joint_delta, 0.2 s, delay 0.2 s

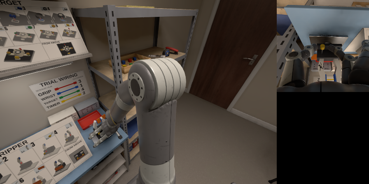R joints 39 11 36 140 3 8 -108, 512 -5 83, 42 9 -90, -11 99 4, 35, tips 0 -30 176, 30 120 160, 0 28 178, -30 121 159. Torso joints 686. Base. Camera 10 105 772, 65 -48 -59, -59 -80 0

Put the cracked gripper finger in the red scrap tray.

R539477539496517530476501t500500500i500504497m500500500r500503497
